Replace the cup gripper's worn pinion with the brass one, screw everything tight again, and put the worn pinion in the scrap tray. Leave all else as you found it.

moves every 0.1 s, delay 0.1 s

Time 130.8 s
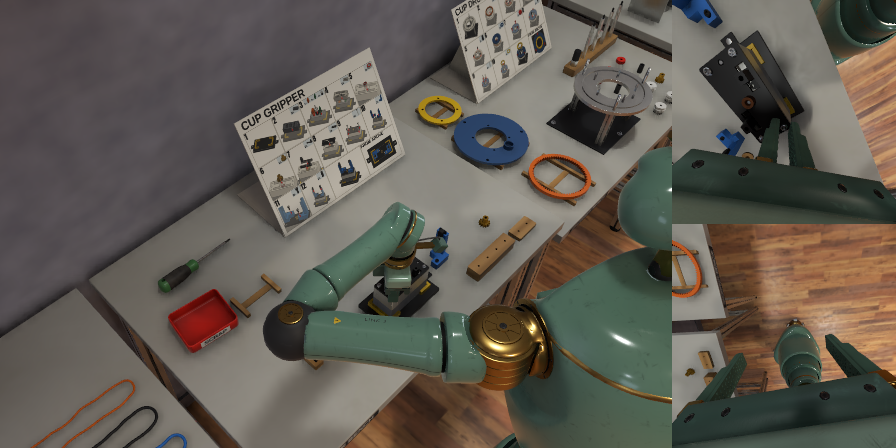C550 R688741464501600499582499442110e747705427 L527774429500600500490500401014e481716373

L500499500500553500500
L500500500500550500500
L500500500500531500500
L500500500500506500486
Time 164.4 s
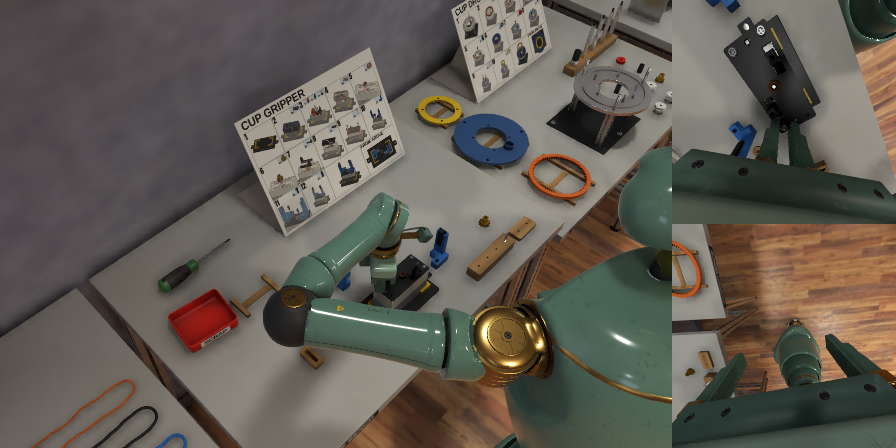C550 R688741464501600499582499442110e747705427 L521775435500600500490500400014e482709376

L500499499500550500500
L499500499500530500500
L500500500500506500486
L500499500500478500500
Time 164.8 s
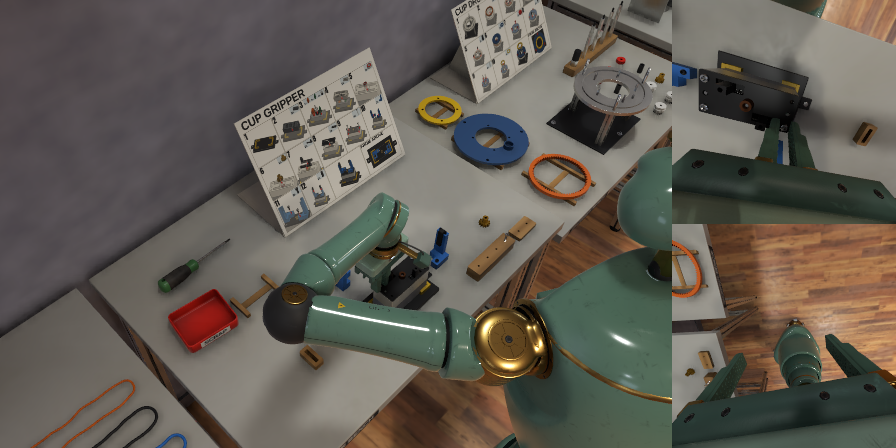C550 R688741464501600499582499442110e747705427 L520775435500600500430500428014e482707376

L500499500500456500500
L500500500500448500500
L500500500500446500500
L500500500500446500500
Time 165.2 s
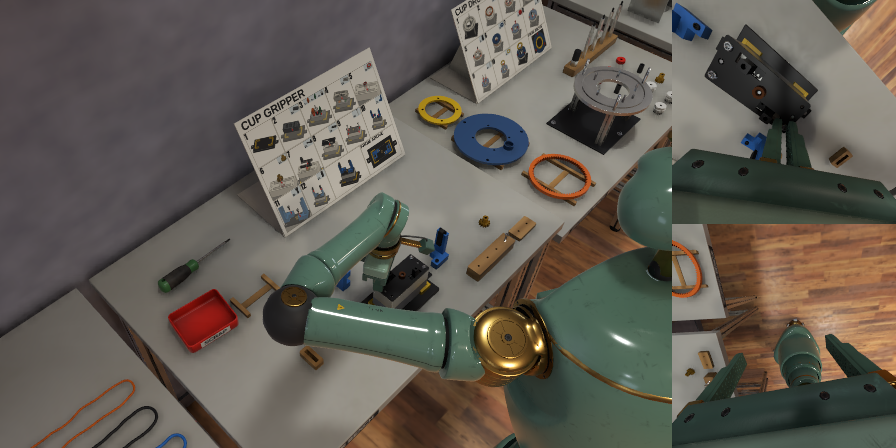C550 R688741464501600499582499442110e747705427 L520775435500600500477500403008e482708375

L500500500500447500500e500501500
L500499500500446500500
L500499500500446500500
L500499500500447500500
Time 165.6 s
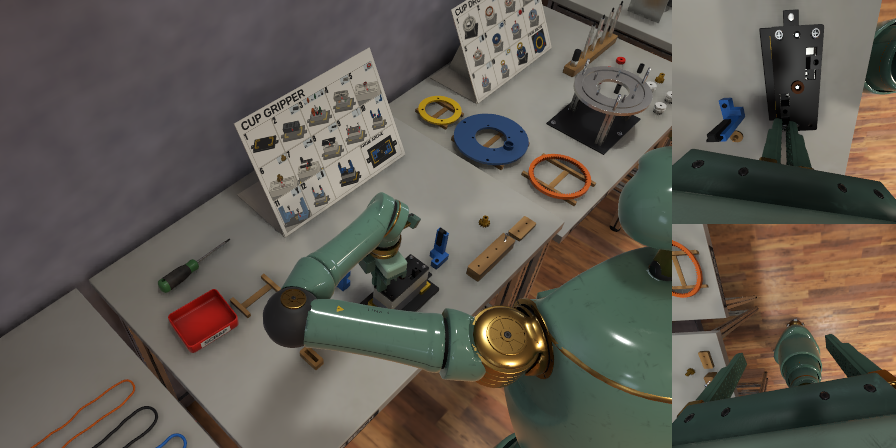C550 R688741464501600499582499442110e747705427 L521775435500600500557500418008e482709375

L500499500500446500500
L500499500500446500500
L500499500500445500500e500501500
L500499500500447500500
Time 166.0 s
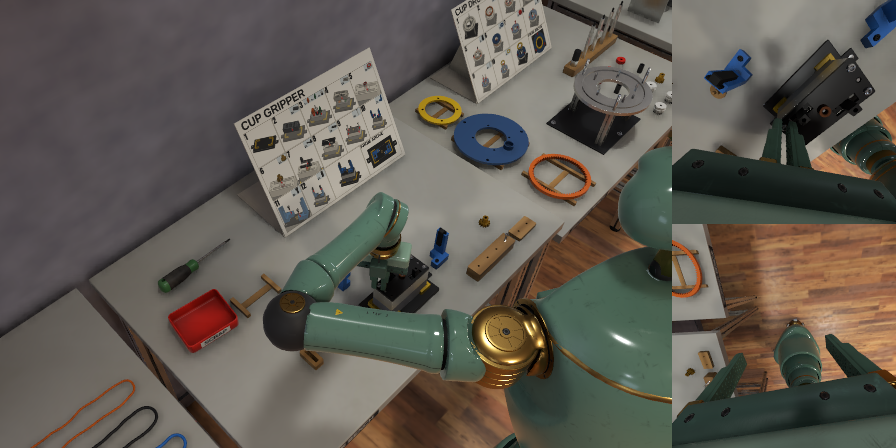C550 R688741464501600499582499442110e747705427 L521775435500600500599500487008e482712375

L500499500500446500500
L500499500500447500500
L500500500500447500500
L500500500500446500500
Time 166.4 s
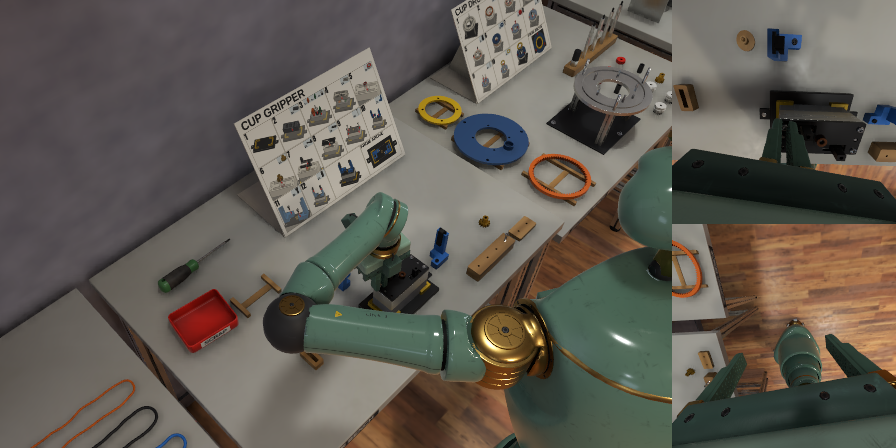C550 R688741464501600499582499442110e747705427 L521775435500600500577500564008e482713375

L500500500500446500500e500501500
L501500500500446500500
L501500500500446500500
L501500500500446500500
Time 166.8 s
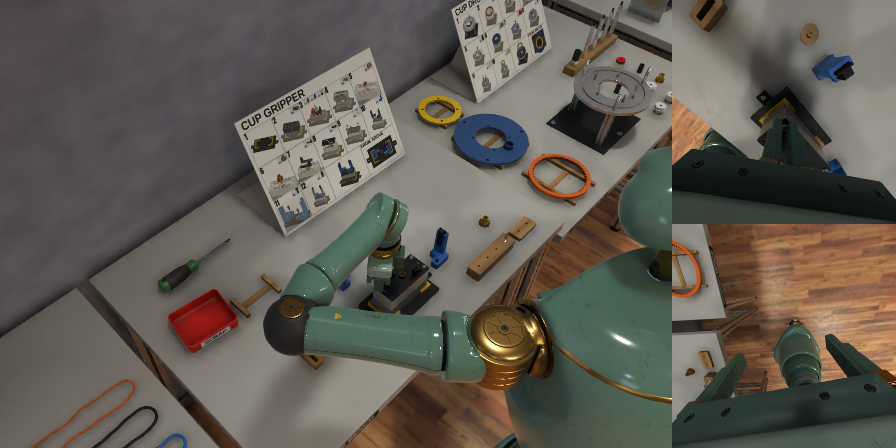C550 R688741464501600499582499442110e747705427 L521775436500600500505500600008e482714375

L501500500500450500500
L501500500500469500500
hold
hold
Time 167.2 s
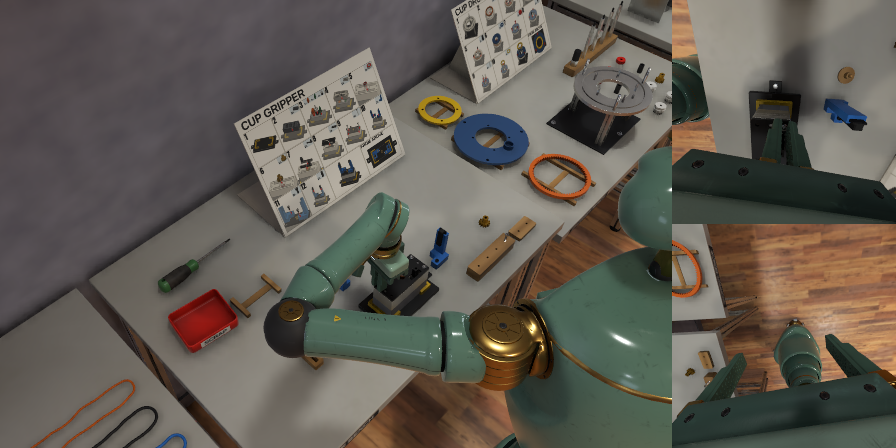C550 R688741464501600499582499442110e747705427 L521775436500600500440500580008e482716375

hold
hold
L501500500500523499514
L501500500500547499506e500495500
L500500500500555500500
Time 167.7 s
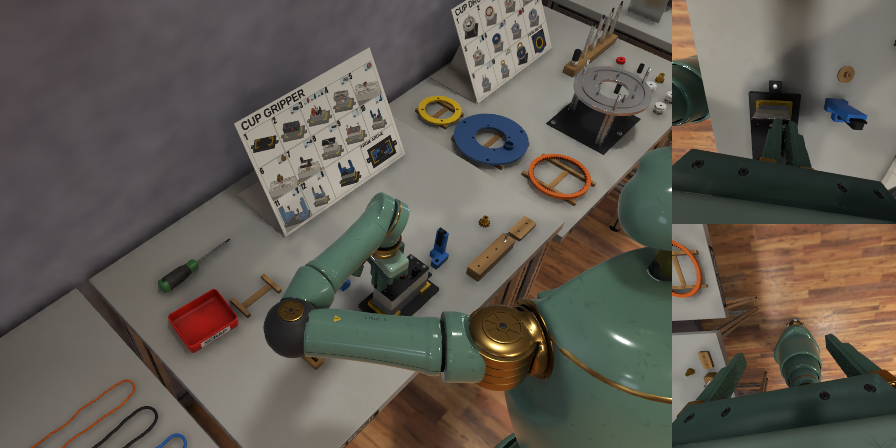C550 R688741464501600499582499442110e747705427 L521775436500600500451500587019e482716375

L500499500500554501500
L500499499500553500500
L500499499500554500500
L500500500500554500500
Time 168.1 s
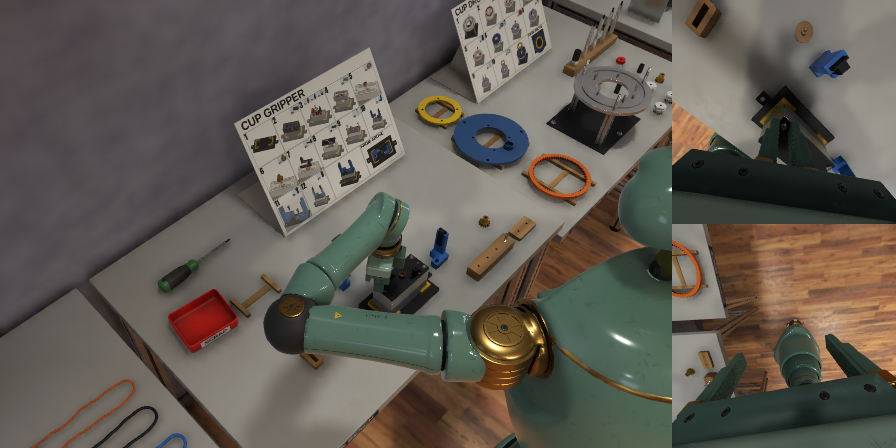C550 R688741464501600499582499442110e747705427 L522775436500600500531500595014e482714375

L501500500500554500500e500495501
L500499500500554500500
L500499499500553500500
L500500499500554500500
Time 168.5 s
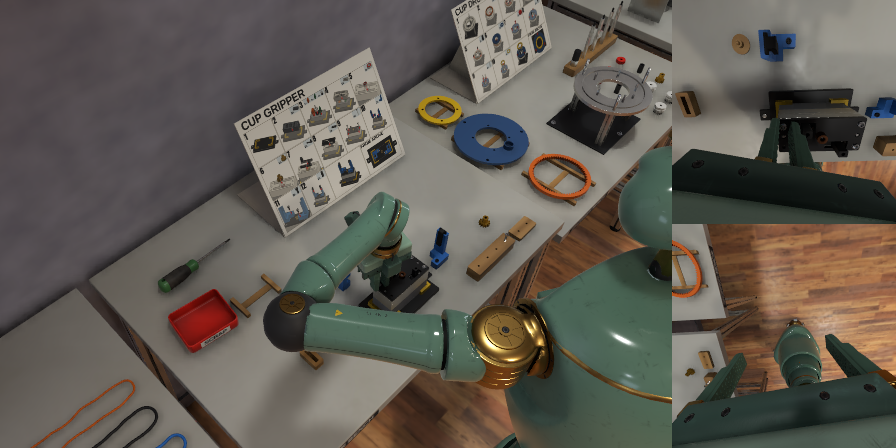C550 R688741464501600499582499442110e747705427 L522774435500600500592500540014e482712375

L500500500500554500500
L500500500500553500500e500493501
L500499500500553500500
L500499500500554500500
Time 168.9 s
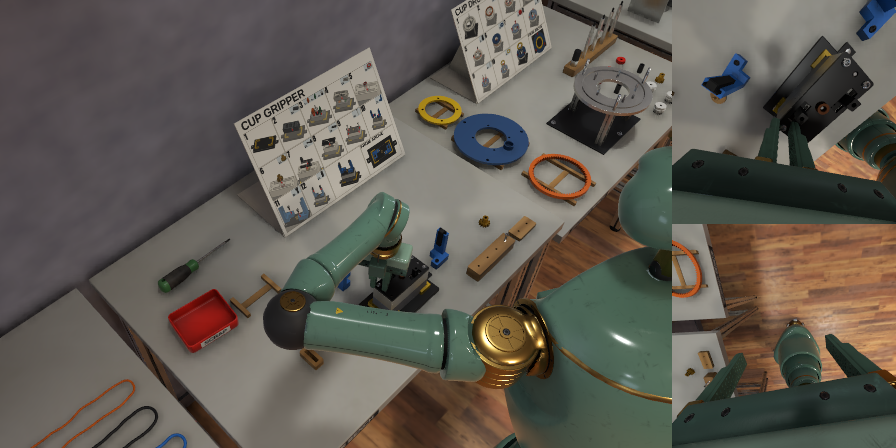C550 R688741464501600499582499442110e747705427 L521775435499600500591500459014e482710376

L500500499500554500500
L500500499500554500500
L501500499500553500500
L500499500500554500500
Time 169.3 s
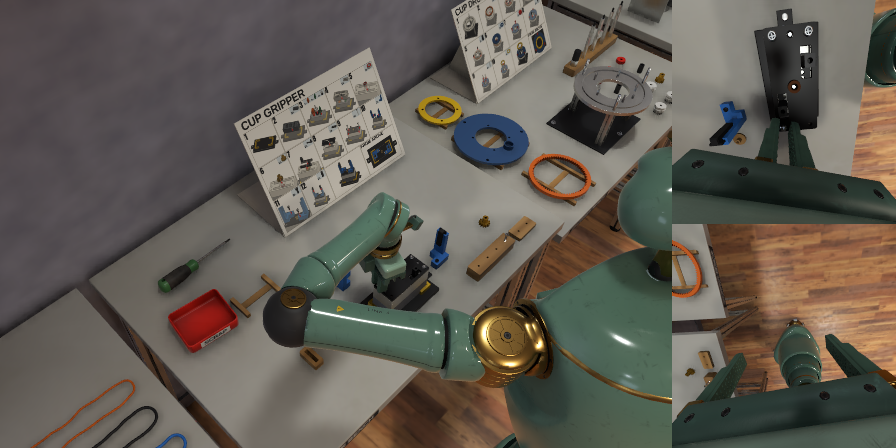C550 R688741464501600499582499442110e747705427 L521775435499600500532501405014e482709376

L500499500500554500500
L500500500500554500500e501494502
L499500500500551500500
L499499500500531500500
